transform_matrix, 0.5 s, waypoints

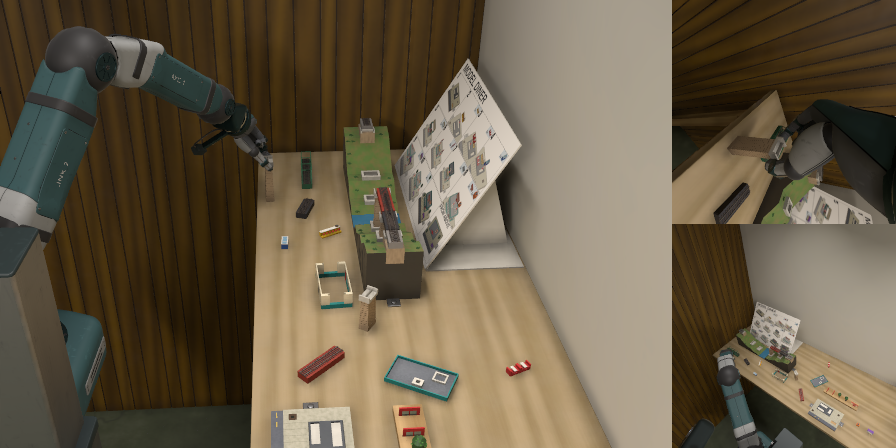R 648 -332 97, 7 -53 -85, 99 12 0, 22, tips 15 21 124, 15 72 125, 6 44 75. Base. Camera -818 -454 867, 84 -2 -54, -1 -100 1
matrix: -0.102 0.993 0.067 0.648 0.839 0.122 -0.530 -0.332 -0.534 0.002 -0.846 0.097; gripper: 0.022; thumb: 0.015 0.021 0.124; index: 0.015 0.072 0.125; middle: 0.006 0.044 0.075
base: 0.000 0.000 0.000

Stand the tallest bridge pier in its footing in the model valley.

matrix: -0.103 0.992 0.068 0.648 0.840 0.123 -0.529 -0.332 -0.533 0.002 -0.846 0.096; gripper: 0.002; thumb: 0.015 0.029 0.123; index: 0.016 0.064 0.124; middle: 0.006 0.044 0.073
